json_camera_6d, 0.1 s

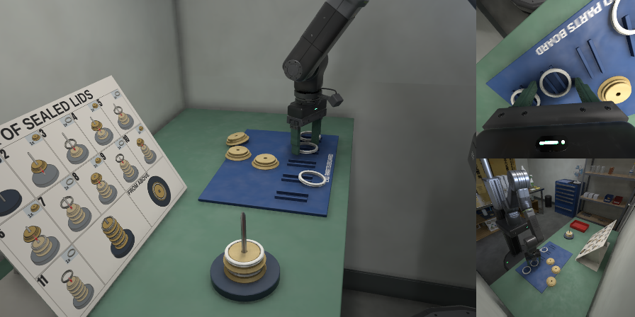R 181 -37 1056, 3 90 44, -70 33 -63, 77. Base. Camera 1226, -4 -90 -44
{"arm": {"position": [0.181, -0.037, 1.056], "rotation": [0.710, 0.286, -0.643, -0.703, 0.331, -0.629], "gripper": 0.077}, "base": [0.000, 0.000, 0.000]}

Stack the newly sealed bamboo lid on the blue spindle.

{"arm": {"position": [0.183, -0.034, 1.055], "rotation": [0.710, 0.287, -0.643, -0.703, 0.331, -0.629], "gripper": 0.037}, "base": [0.000, 0.000, 0.000]}
